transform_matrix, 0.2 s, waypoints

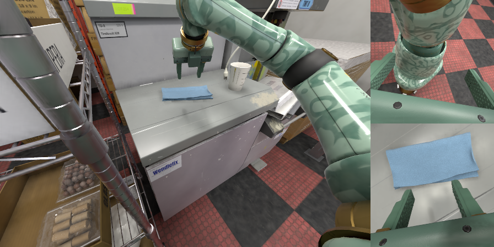R 666 -291 971, 46 -20 -86, -37 -93 2, 60. L 153 355 874, -38 -75 -53, -91 40 9, 110. Camera 270 -43 1124, 67 -39 -63, -51 -86 0
right matrix: 0.805 -0.373 0.461 0.666 -0.314 -0.927 -0.202 -0.291 0.503 0.018 -0.864 0.971; gripper: 0.060
left matrix: -0.143 -0.913 -0.382 0.153 -0.522 0.398 -0.754 0.355 0.841 0.092 -0.534 0.874; gripper: 0.110

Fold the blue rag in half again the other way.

right matrix: 0.802 -0.373 0.466 0.666 -0.318 -0.928 -0.197 -0.291 0.506 0.010 -0.863 0.970
left matrix: -0.143 -0.913 -0.382 0.153 -0.523 0.397 -0.754 0.354 0.841 0.092 -0.534 0.874
